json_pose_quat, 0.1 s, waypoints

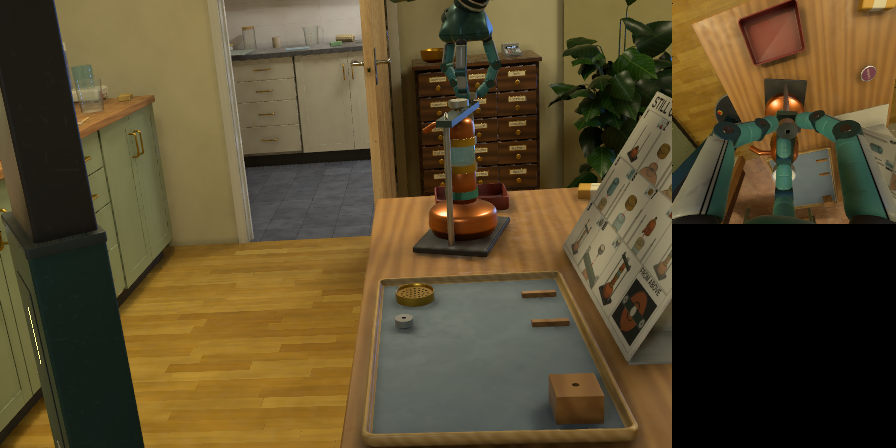R 648 -50 264, 0 0 -100, 15 -99 0, 25, tips 0 -17 152, 21 12 152, -18 11 153. Base. Camera -284 -1184 484, 46 83 -30, 86 -50 -9
{"arm": {"position": [0.648, -0.050, 0.264], "rotation": [0.002, -0.997, -0.074, 0.001], "gripper": 0.025, "thumb": [0.000, -0.017, 0.152], "index": [0.021, 0.012, 0.152], "middle": [-0.018, 0.011, 0.153]}, "base": [0.000, 0.000, 0.000]}

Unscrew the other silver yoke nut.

{"arm": {"position": [0.649, -0.051, 0.263], "rotation": [-0.001, -0.997, -0.071, -0.002], "gripper": 0.037, "thumb": [0.000, -0.025, 0.152], "index": [0.025, 0.014, 0.152], "middle": [-0.023, 0.014, 0.152]}}
